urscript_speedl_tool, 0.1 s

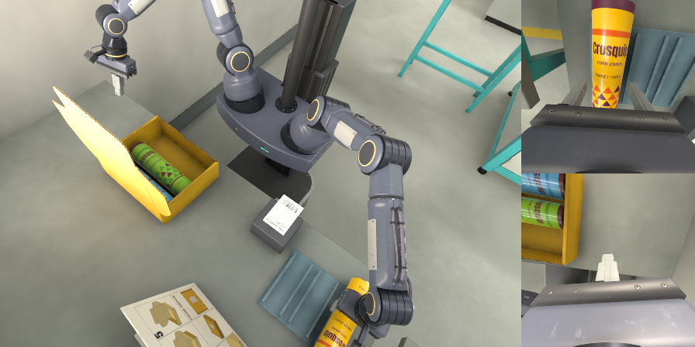R -383 765 765, -11 97 -24, -91 0 41, 0. L 320 841 101, 0 100 1, -80 0 60, 76. Base. Camera 927, 9 84 53, 99 -11 0

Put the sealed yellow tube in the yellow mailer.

speedl(in_tool([-0.003, -0.002, -0.003, 0.00, 0.00, 0.00]), a=5) # right
rq_move(255) # right
speedl(in_tool([0.004, 0.003, 0.134, 0.00, 0.01, -0.04]), a=5) # left
rq_move(79) # left
set_base([0.000, 0.000, 0.00])
